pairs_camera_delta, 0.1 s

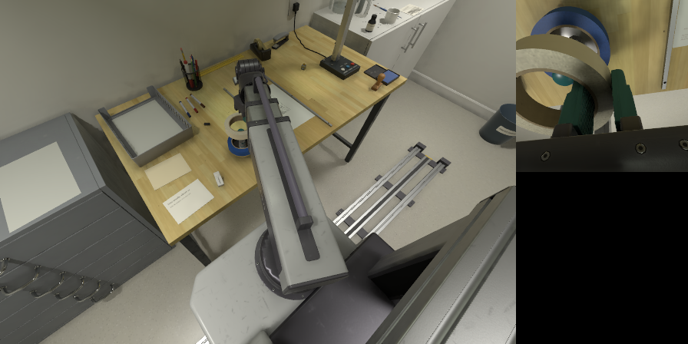R -27 -193 815, 0 54 84, 78 -52 34, 21. Base. Camera 726, 0 -54 -84

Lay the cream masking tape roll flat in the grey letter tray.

position x=+0 y=-1 z=-2 rotation rx=+0.0 ry=-0.1 rz=+0.0 grip=-8
